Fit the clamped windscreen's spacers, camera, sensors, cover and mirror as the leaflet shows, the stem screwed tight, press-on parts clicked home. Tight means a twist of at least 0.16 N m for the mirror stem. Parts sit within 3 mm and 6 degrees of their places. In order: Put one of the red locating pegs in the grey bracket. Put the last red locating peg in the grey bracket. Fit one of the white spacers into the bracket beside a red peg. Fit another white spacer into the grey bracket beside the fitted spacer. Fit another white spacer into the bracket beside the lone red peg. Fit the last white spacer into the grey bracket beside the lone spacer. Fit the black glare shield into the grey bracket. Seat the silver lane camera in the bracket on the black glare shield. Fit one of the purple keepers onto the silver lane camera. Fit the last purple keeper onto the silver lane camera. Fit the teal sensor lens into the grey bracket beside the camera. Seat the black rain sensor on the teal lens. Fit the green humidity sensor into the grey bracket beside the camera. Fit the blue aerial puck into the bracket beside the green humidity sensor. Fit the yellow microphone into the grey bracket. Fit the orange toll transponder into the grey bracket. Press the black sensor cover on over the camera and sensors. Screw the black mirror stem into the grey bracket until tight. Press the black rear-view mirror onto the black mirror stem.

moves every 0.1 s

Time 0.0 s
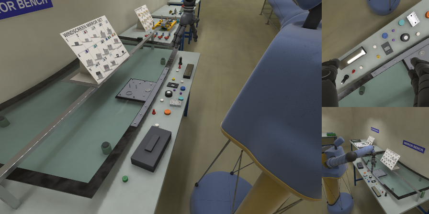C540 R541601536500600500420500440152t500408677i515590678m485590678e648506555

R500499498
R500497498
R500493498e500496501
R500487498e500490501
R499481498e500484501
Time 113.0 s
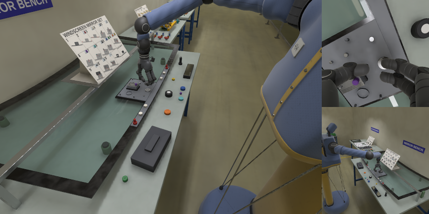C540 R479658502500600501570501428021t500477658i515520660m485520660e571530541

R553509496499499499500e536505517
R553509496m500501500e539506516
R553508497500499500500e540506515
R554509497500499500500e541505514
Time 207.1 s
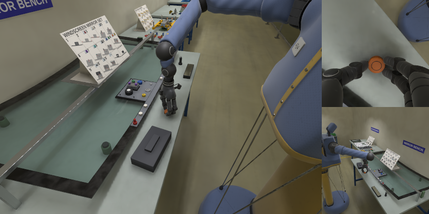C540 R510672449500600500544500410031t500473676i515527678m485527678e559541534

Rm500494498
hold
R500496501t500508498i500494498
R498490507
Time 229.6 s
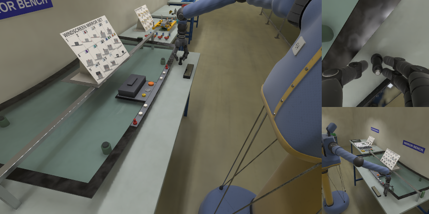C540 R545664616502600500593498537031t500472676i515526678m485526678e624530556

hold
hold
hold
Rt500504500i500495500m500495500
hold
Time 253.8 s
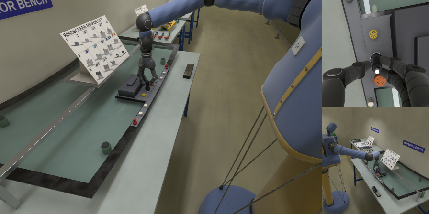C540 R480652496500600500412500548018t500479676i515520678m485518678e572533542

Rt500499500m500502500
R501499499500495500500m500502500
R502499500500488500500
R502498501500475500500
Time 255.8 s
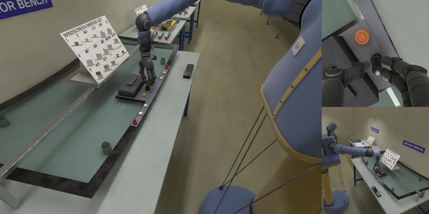C540 R479652498501600499572498431021t500478676i515522678m485521678e568520539

R499498497500450501500
R500499497500449501500e493490495
R501498497500448501500
R502498497500448500500
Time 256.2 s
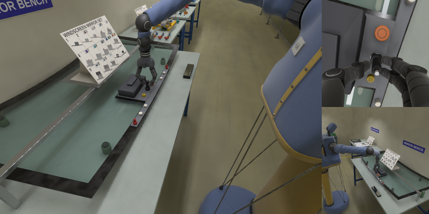C540 R478652497501600499600499498021t500478676i515522678m485521678e565515538

R502498497500448500500
R501498497500448501500e492489494
R501498497500448501500
R502498497500449500500
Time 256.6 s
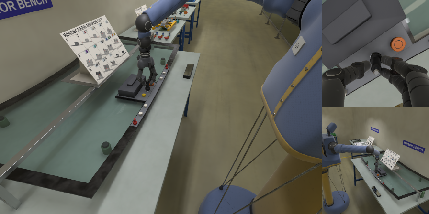C540 R478652496501600500574499567021t500478676i515522678m485521678e563510536

R503499498500461500500e500500500
R501498499500476500500e503508503
R502499500500488500500
hold
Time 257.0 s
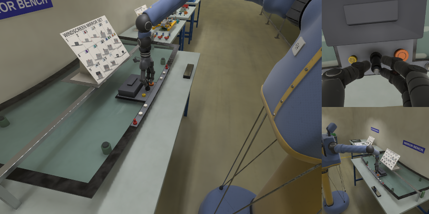C540 R479652496501600500541499591021t500478676i515522678m485521678e563511536

hold
hold
Rt500504500i500494500m500495500
hold
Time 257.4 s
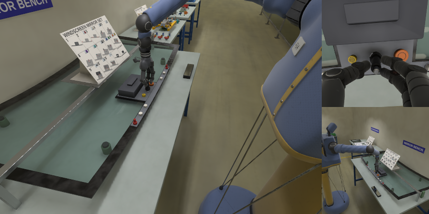C540 R479652496501600500541499591019t500479676i515521678m485520678e563511536

Rt500504500i500494499m500495500
Rt500499500i500494500m500495500
Ri500499500m500495500
Rm500495500
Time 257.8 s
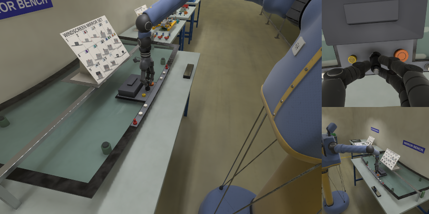C540 R479652496501600500541499591013t500479677i515516679m485514678e563511536

Rm500495500
Rt500505499i500495499m500498499
Rt500509497i500491497m500495497
Rt500513495i500488496m500492496
R500498498500503500500t500509497i500492497m500494497e501510502
R500498499500509500500t500508497m500495498e506517506
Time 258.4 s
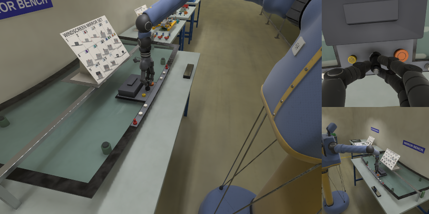C540 R479652496502600500542499591009t500481676i515514678m485512678e564512536

R500498499500521500500t500508497
R499498500500537500500
R499498500501548500500t500510496i500492496m500494497
R499498500501551500500t500511496i500490496m500493497
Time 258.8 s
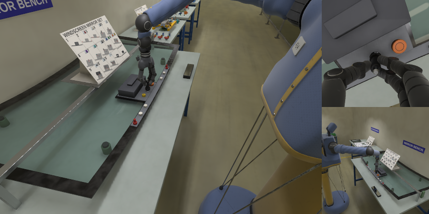C540 R479652496502600500579499562009t500481676i515514678m485512678e566518538

R499498501501551500500t500512495m500492497
R499498502500549500500e503505502
R500498502500547500500
R500497502501547500500e503506502
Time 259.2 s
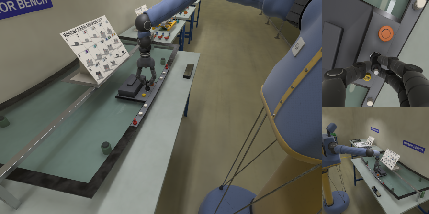C540 R478653496501600499600499496009t500481676i515514678m485512678e567521539

R500498503501549500500
R501498503501550500500
R502498503500550500500e504509502
R502498503500550500500
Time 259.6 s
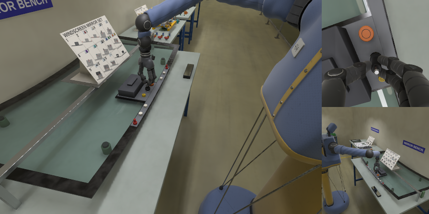C540 R478653497501600499573499431009t500482676i515514678m485513678e569525540

R502498503501550500500
R503498502501550499500i500489496m500489496e503510501
R503498502501550499500
R504498502501551499500
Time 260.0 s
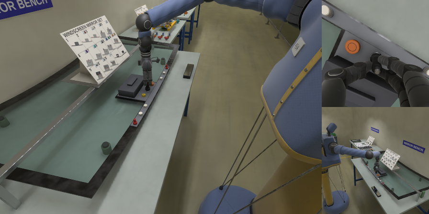C540 R479653497500600499509499400009t500483676i515515678m485513678e571529541

R504498501501550500500e503508502
R504498501501549500500t500509497i500487495m500488495e502505501
R504498500500550500500
R504498500500550499500
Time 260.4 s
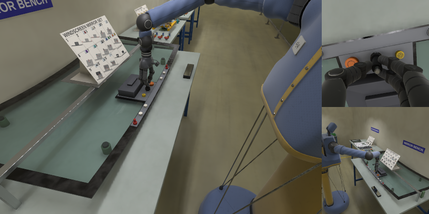C540 R479653497499600499441499419009t500483676i515515679m485513678e572531542

R504498500500550499500
R503498499501550499500e501506500
R503498499501551499500
R503498499501550499500
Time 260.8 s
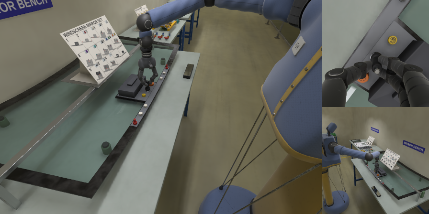C540 R480653497500600500402500478008t500483676i515515679m485513678e573535542

R503498499500550500500e500506500
R502498499500546500500
R502498499500534500500e497496499
R502498499501521499500e496491498
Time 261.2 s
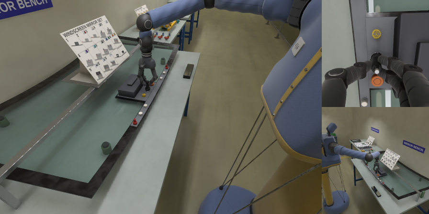C540 R480653496500600500408500540008t500483676i515515679m485512678e573535542

R502498500501510499500
hold
R503498500
hold
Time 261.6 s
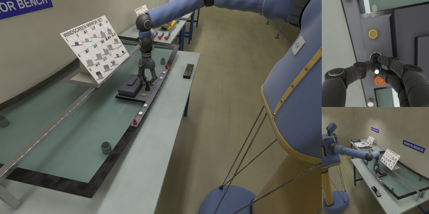C540 R480653496500600501412500547008t500482676i515514679m485512678e572534542

R501498499
hold
hold
hold
R501498499
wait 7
Ri500489495m500491496
Rt500505498i500494498m500496498
Rt500499500i500501500m500501500
Rt500498500i500502500m500502500
Rt500497500i500503500m500503500
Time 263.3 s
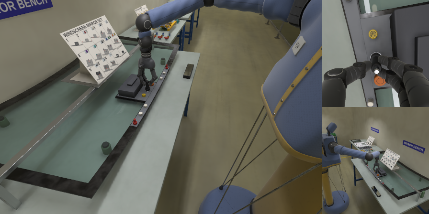C540 R479653496501600501412500547011t500481676i515516679m485513678e571534542

Rt500496500i500504500m500504500
Rt500496500i500506500m500507500
Rt500499500i500505499m500507500
Ri500503499m500504500
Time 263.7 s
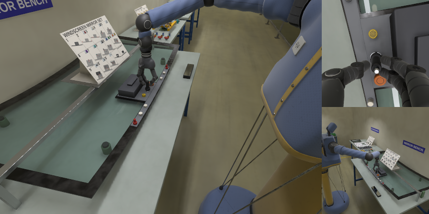C540 R479653496500600501412500547021t500477676i515521678m485520678e571534542

R501498499500496500500i500500499
R503498500500489500500i500499500
R503499500500477501500
R502499500500463501500
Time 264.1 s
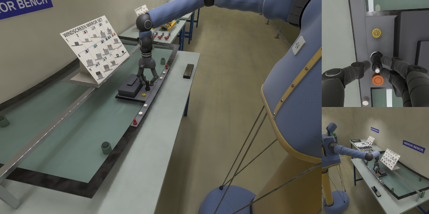C540 R480653497500600501405500532021t500477676i515521678m485521678e572533542

R501498500500453500500e498494499
R501498500500450500500
R500498500500451500500
R501500501500451500500e499494500
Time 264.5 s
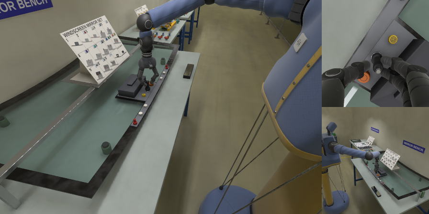C540 R480653497500600500407500463021t500477676i515521678m485521678e572531542

R499497501500451501500
R500497500500451500500
R500497499500450500500e496491499
R499499499500450500500
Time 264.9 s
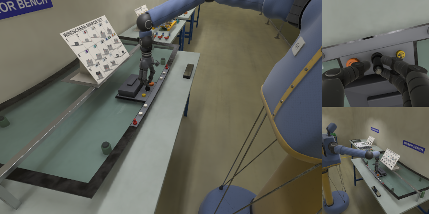C540 R480653498500600500454500411021t500477676i515521678m485521678e571527541

R499498499500451500500
R500499498500450500500e494493497
R499498499500451501500
R498498499500451501500
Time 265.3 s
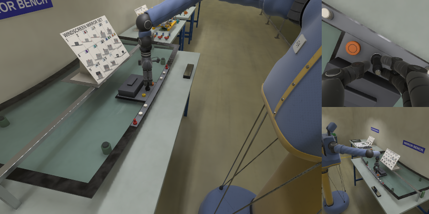C540 R479652498500600499524499403021t500477676i515521678m485521678e569523540

R500499498500450500500e496494498
R499498498500451500500
R500498498500451500500e495491497
R500497497500450501500
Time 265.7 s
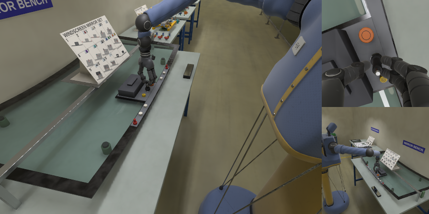C540 R478653498501600499582499443021t500477676i515521678m485521678e567520539

R500498497500449501500e494490496
R500498497500448500500
R501498497500448500500
R501498497500448500500e493490495
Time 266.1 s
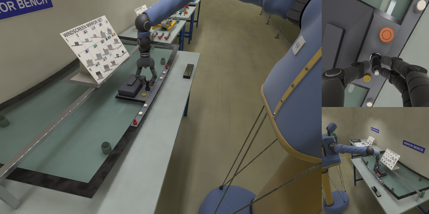C540 R478653497501600500599499515021t500477676i515521678m485521678e565515537

R502499497500448501500
R502498497500449501500e494489495
R503499497500449500500
R502498498500460500500e497498498
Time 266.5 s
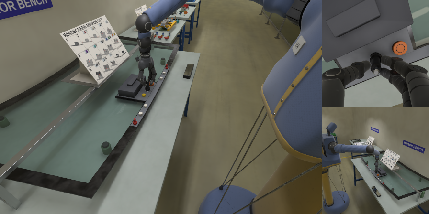C540 R479653496501600501562499578021t500477676i515521678m485521678e562510535

R501498498500474500500e503508503
R501498499500487500500
hold
R501498499
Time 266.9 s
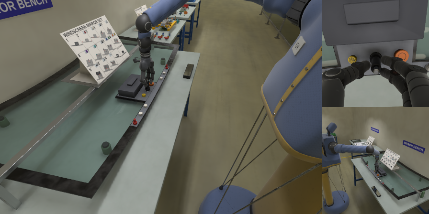C540 R479653496501600501541499591021t500477676i515521678m485521678e563511536

R501499499500500500500
hold
R501498499
Rt500502500i500498500m500498500
Rt500504500i500495500m500496500
Rt500504500m500496500
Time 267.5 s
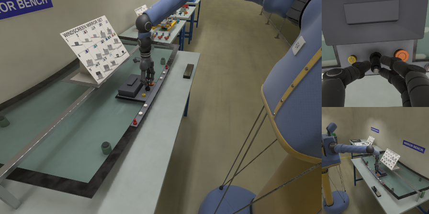C540 R479653496501600500541499591016t500480676i515519678m485519678e563511536

Rt500504500i500495500m500495500
Rt500499500i500495500m500495500
Ri500498500m500495500
Ri500500499m500495500
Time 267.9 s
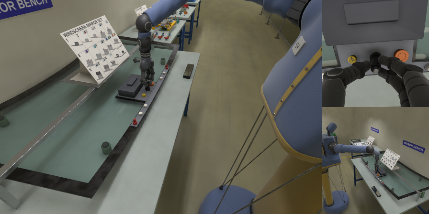C540 R479653496501600501541499591013t500479677i515516678m485514678e563511536

Rt500503499i500497499m500499499
Rt500511496i500492497m500495497
Rt500515494i500488496m500492496
Rt500514495m500491497
R501498499500506500500
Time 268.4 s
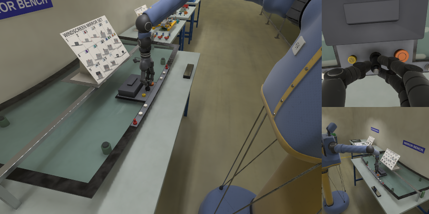C540 R479653496501600501541499591009t500482676i515514678m485513677e563511536

R500498499500513500500m500492497
R500498500500527500500
R500498500500540500500
R499498500500548500500t500514494i500489495m500491496
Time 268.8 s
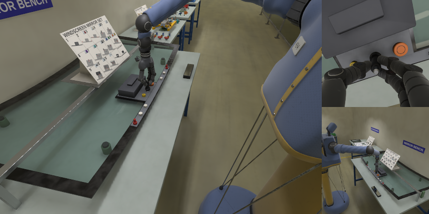C540 R479653496501600500570499571009t500482676i515514678m485512677e565515537

R499498501501550500500t500516493i500487495m500490496
R500498501501550500500t500518492i500486494m500488495e502511502
R500498502500550500500
R500498502500549500500
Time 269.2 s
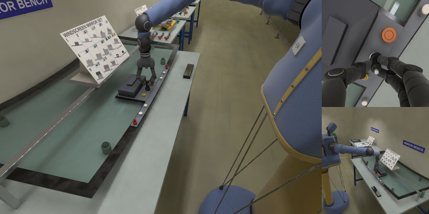C540 R478653496501600499600499506008t500482676i515514678m485512677e566519539

R501498503501549500500e504509503
R501498503501550500500
R501498503501550500500
R502498503500551499500
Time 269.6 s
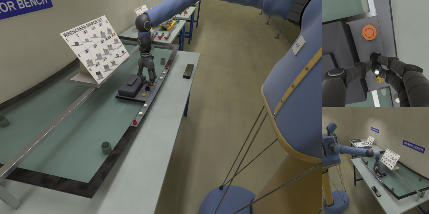C540 R478653497501600499580499440008t500483676i515514678m485513677e568523540

R502498503500551500500
R503498503501551500500
R504498502501550500500i500484494m500486494
R504498501500550499500
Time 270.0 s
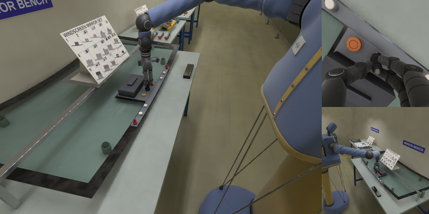C540 R479653497500600499520499402008t500484676i515515678m485513678e571529541

R504498501500549499500e501503501
R504498501501539499500e499499501
R503498501501526500500
R503498501501514500500
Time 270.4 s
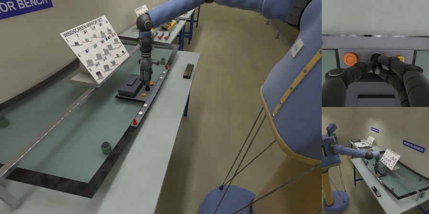C540 R479653497500600499465499406008t500484676i515515678m485513677e572530542

Rt500516493i500482493
hold
hold
R503498501500507499500
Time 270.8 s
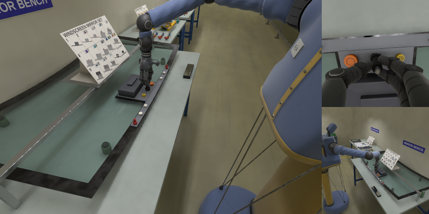C540 R479653497500600499460499408008t500484676i515515678m485513677e572530542

R503498500500514499500
R503498500501518500500
R503498500501521500500
R503498500501522500500
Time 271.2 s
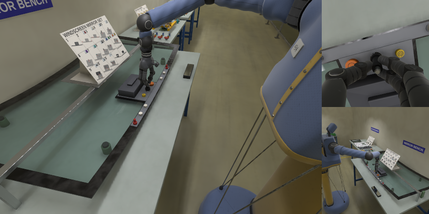C540 R479653497499600499439499420008t500484676i515515678m485513677e572531542

R503498500501522499500
R503498500500522499500
R503498500500521500500
R503498500501521500500
